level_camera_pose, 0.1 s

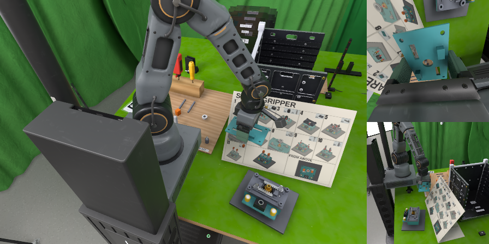R 175 608 552, 0 100 1, -54 1 -84, 80. Base. Camera 851, -5 71 70, 100 7 0
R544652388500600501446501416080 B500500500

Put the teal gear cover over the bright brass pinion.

R549659376501600500445500416070
